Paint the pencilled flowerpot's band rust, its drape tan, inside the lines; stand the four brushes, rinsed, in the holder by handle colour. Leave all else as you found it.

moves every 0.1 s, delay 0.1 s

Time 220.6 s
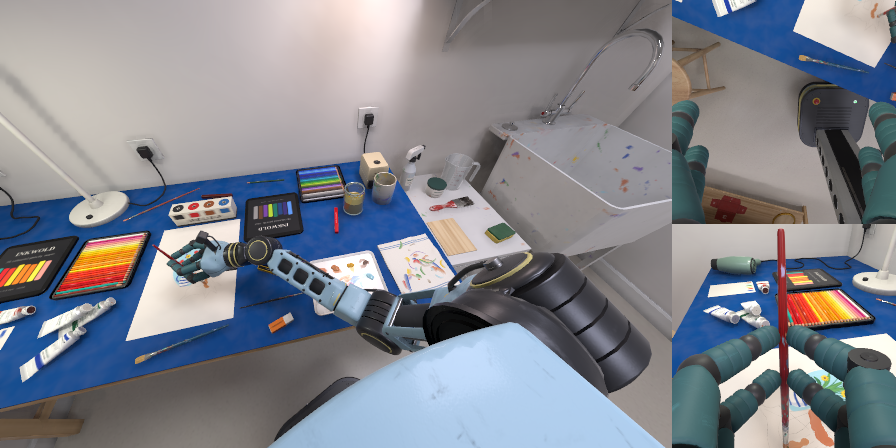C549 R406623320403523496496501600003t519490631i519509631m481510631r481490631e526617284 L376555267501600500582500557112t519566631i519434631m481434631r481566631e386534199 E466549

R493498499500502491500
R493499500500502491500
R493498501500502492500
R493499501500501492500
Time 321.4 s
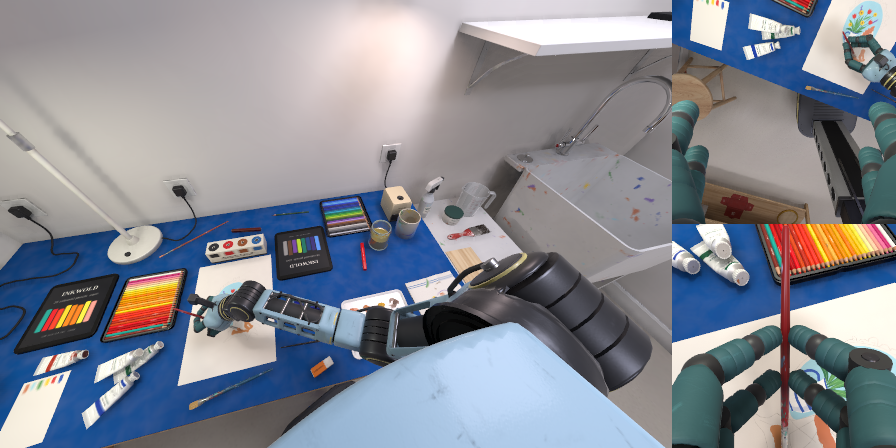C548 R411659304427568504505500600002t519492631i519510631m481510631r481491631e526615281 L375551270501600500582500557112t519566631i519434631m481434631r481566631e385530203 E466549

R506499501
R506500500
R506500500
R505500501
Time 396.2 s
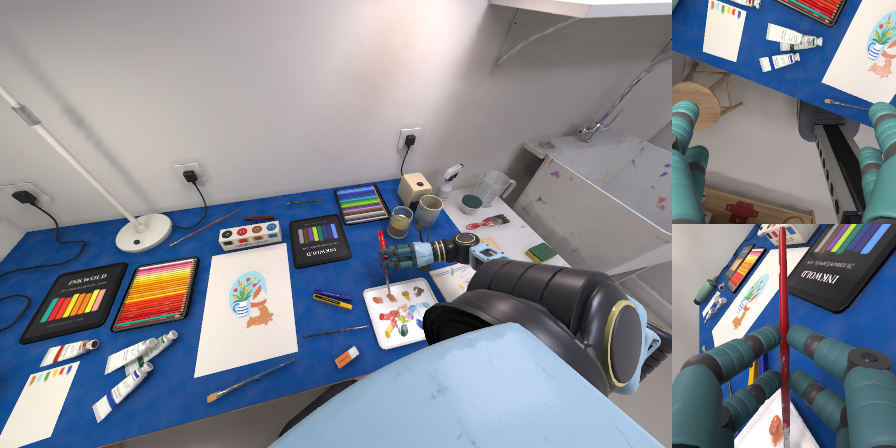C549 R537639343405531504526568569002t519491631i519509631m481510630r481491631e604586273 L374547270500600500582500557112t519566631i519434631m481434631r481566631e384526202 E466549

R485487494
R481489493e502495498
R476492494
R472494494
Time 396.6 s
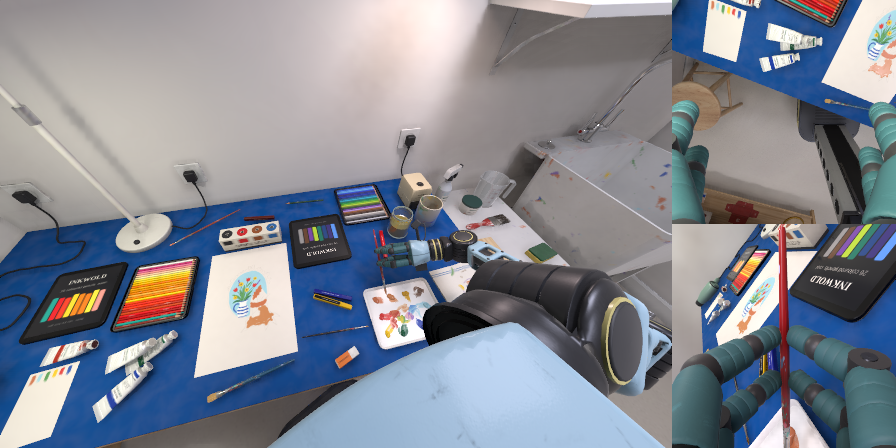C549 R531635341405532504526568569002t519491631i519509631m481510630r481491631e604584272 L374547270500600500582500557112t519566631i519434631m481434631r481566631e384526202 E466549

R469496495
R468497495
R467498494
R466497494
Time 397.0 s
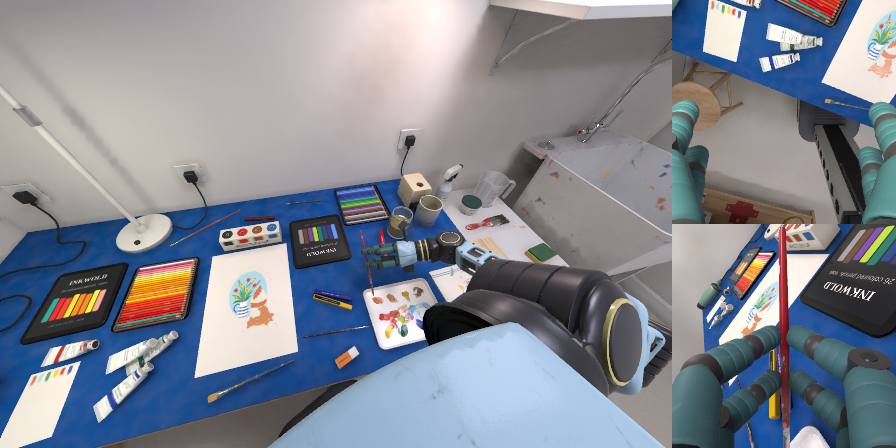C549 R521634339405531504525568569002t519491631i519509631m481510630r481491631e603586274 L374547270500600500582500557112t519566631i519434631m481434631r481566631e384526202 E466549

R465497493t500505498e497504510
R465498493
R466499494
R468498495
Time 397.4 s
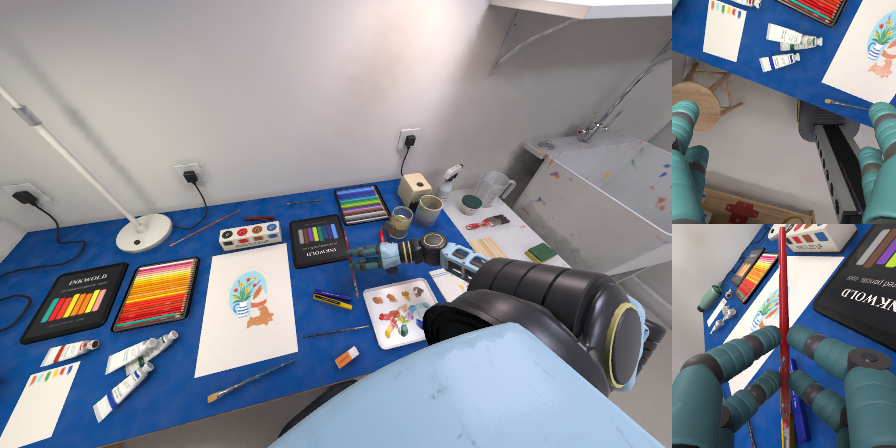C549 R509634337405531504525568569002t519491631i519509631m481510630r481491631e602588277 L374547270500600500582500557112t519566631i519434631m481434631r481566631e384526202 E466549

R469498495
R469499496
R468500495
R467501495
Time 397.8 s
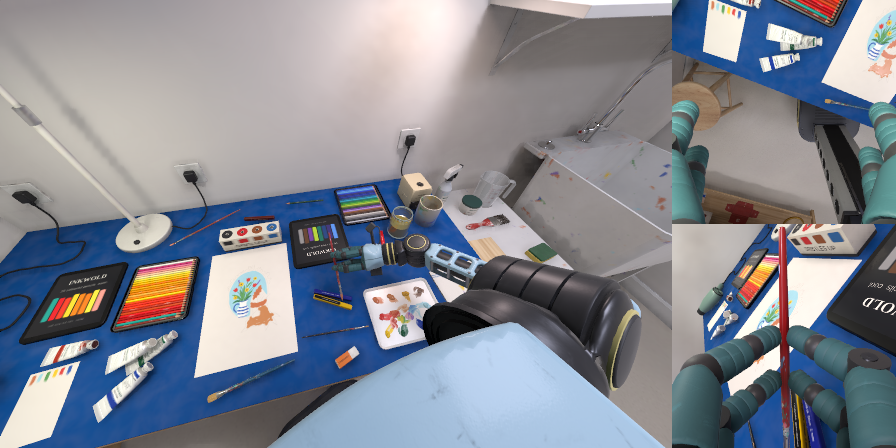C549 R498633336405531504525568569002t519491631i519509631m481510630r481491631e599590281 L375547270500600500582500557112t519566631i519434631m481434631r481566631e384526202 E466549

R468501494
R469501495
R470501495e488506517
R470501497
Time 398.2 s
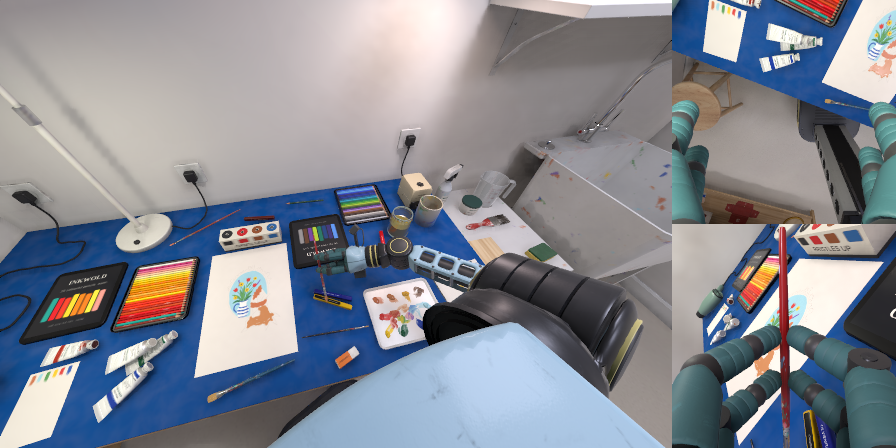C549 R487634334405531504525568569002t519491631i519509631m481510630r481491631e595593286 L375547270500600500582500557112t519566631i519434631m481434631r481566631e384526202 E466549

R469500497
R469500497
R469500496
R470501495
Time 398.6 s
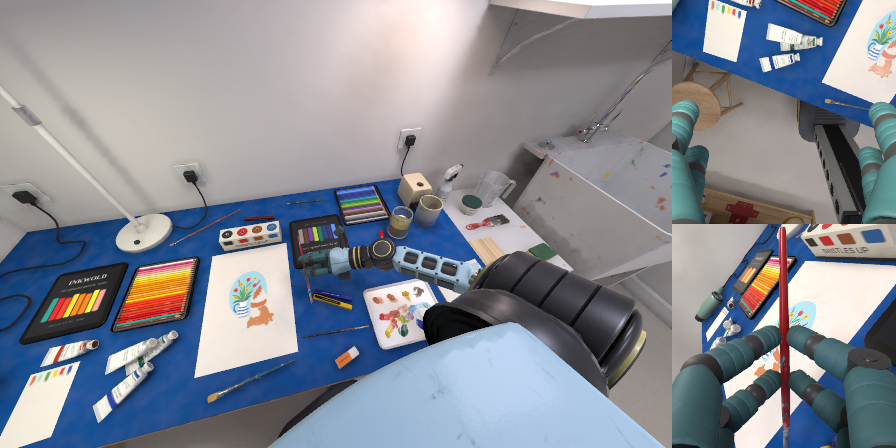C549 R476634334405531504525568569002t519491631i519509631m481510630r481491631e590595292 L375547270500600500582500557112t519566631i519434631m481434631r481566631e384526202 E466549

R470502495
R468503496
R468503496
R469503496
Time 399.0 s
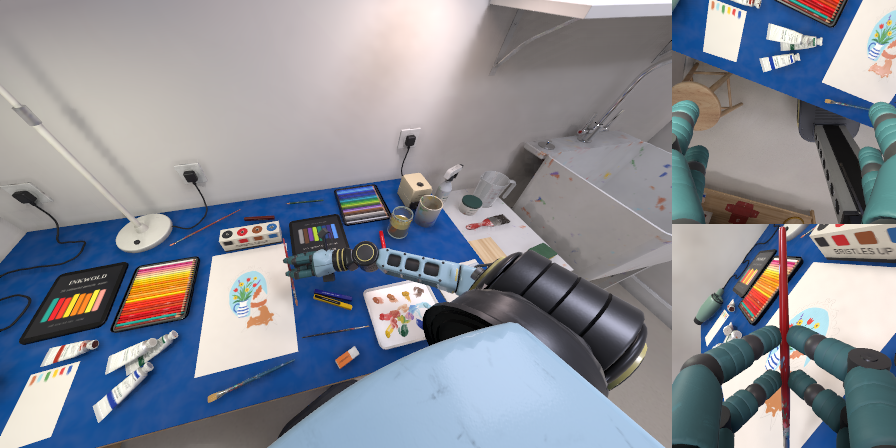C549 R465635332405531504525568569002t519491631i519509631m481510630r481491631e583598297 L375547270500600500582500557112t519566631i519434631m481434631r481566631e384526202 E466549

R471503495
R472504495
R471505496e476506512
R470506497
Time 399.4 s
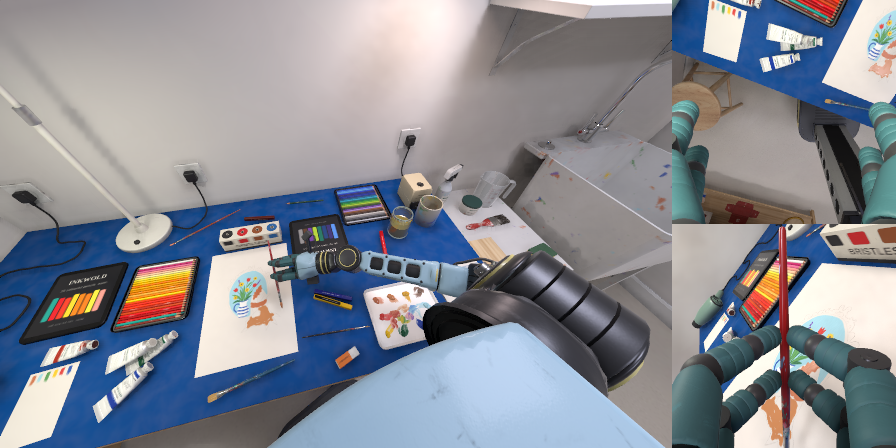C549 R455636331405531504525568569002t519491631i519509631m481510630r481491631e575601300 L375547269500600500582500557112t519566631i519434631m481434631r481566631e384526202 E466549

R471507497
R475508496
R479507496
R484506496
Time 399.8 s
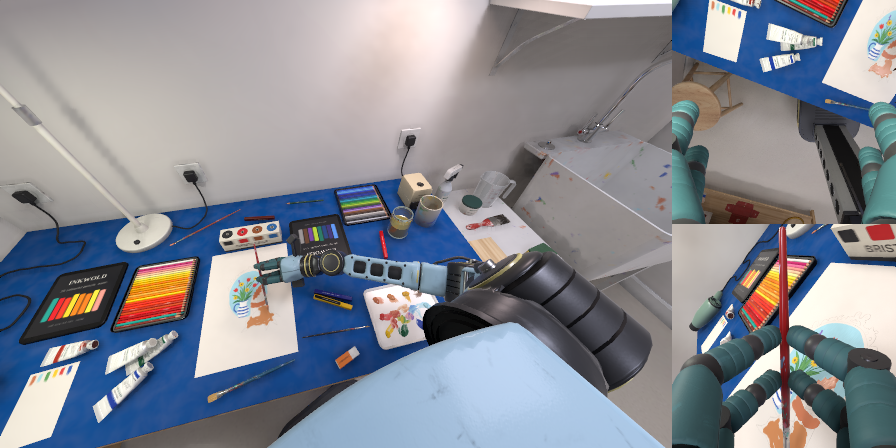C549 R445639330405531504525568569002t519491631i519509631m481510630r481491631e567604302 L375547270500600500582500557112t519566631i519434631m481434631r481566631e384526202 E466549

R489504498
R494503499
R497501499
hold
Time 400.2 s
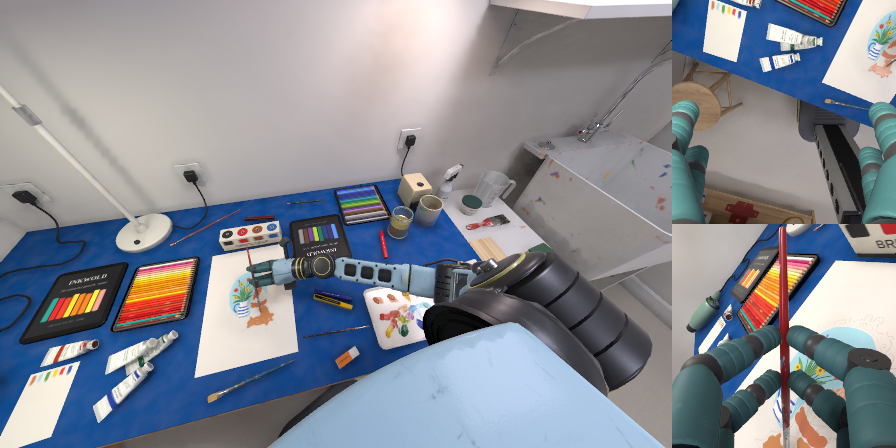C549 R442641329405531504525568569002t519491631i519509631m481510630r481491631e564605302 L375547269500600500582500557112t519566631i519434631m481434631r481566631e384526202 E466549

hold
hold
hold
hold
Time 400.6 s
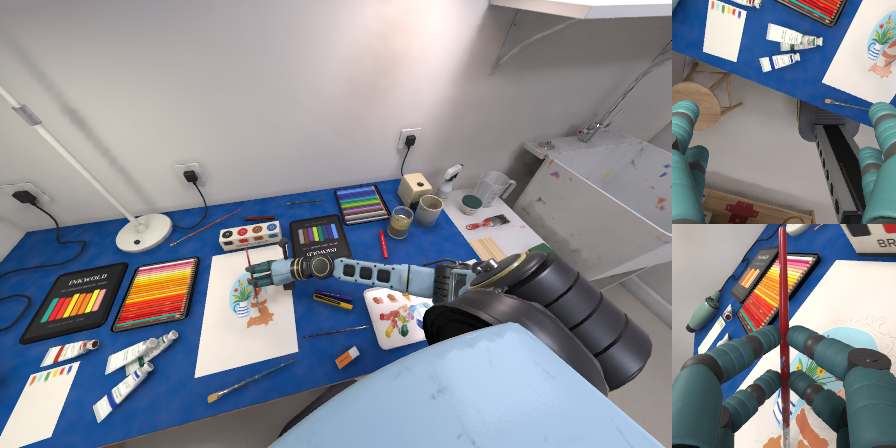C549 R441641329405531504525568569002t519491631i519509631m481510630r481491631e564605302 L375547269501600500582500557112t519566631i519434631m481434631r481566631e384526202 E466549

R502500500
hold
hold
hold
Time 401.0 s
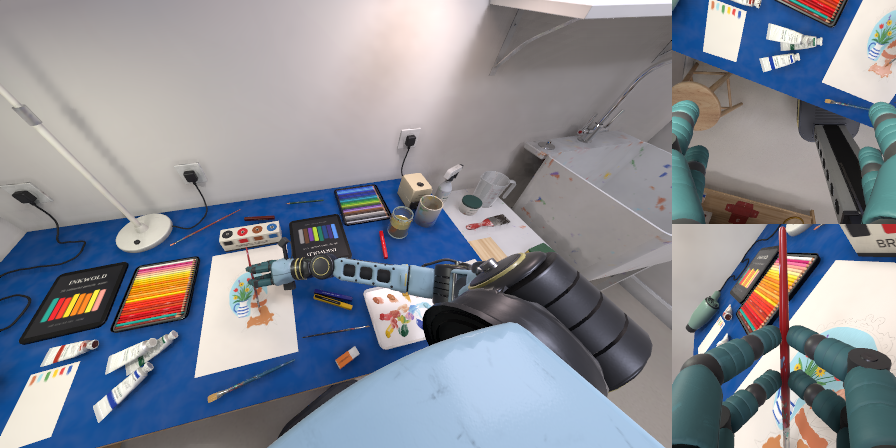C549 R442641329405531504525568569002t519491631i519509631m481510630r481491631e564605302 L375547269501600500582500557112t519566631i519434631m481434631r481566631e384526202 E466549

hold
R501500500
R502501500
R502501499
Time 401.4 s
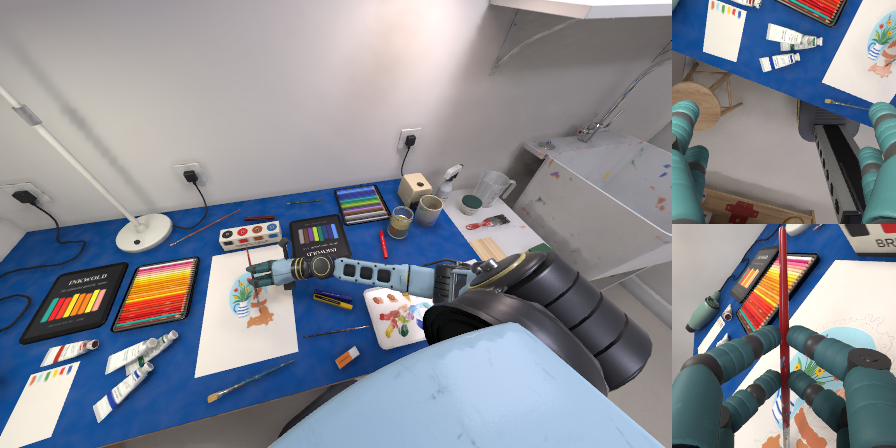C549 R442641329405531504525568569002t519491631i519509631m481510630r481491631e564605302 L375547269501600500582500557112t519566631i519434631m481434631r481566631e384526202 E466549

R502501499
hold
R501501500
R501502500
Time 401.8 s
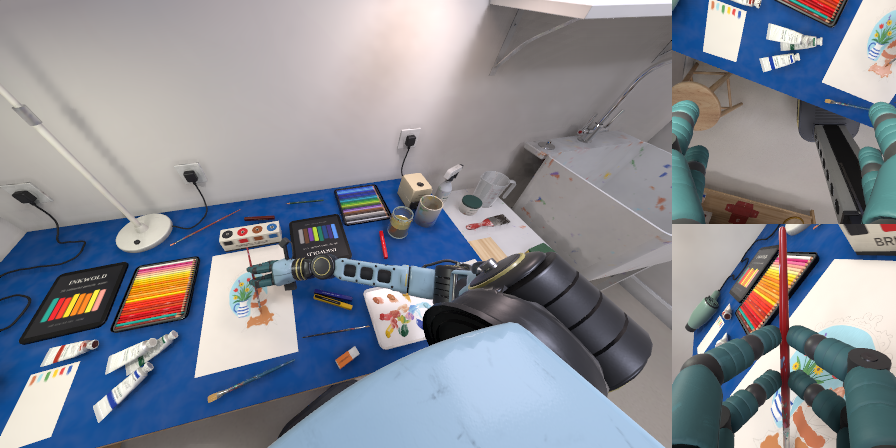C549 R442641329405531504525568569002t519491631i519509631m481510630r481491631e564605301 L375547269501600500582500557112t519566631i519434631m481434631r481566631e384526202 E466549

R501502500
R502502500
hold
R501500500
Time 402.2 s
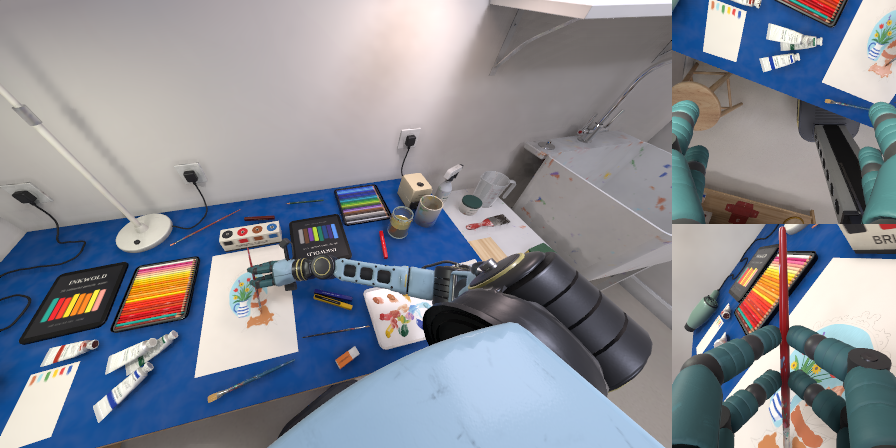C549 R442642329405531504525568569002t519491631i519509631m481510630r481491631e564606301 L375547269501600500582500557112t519566631i519434631m481434631r481566631e384526202 E466549

hold
hold
hold
R500499501
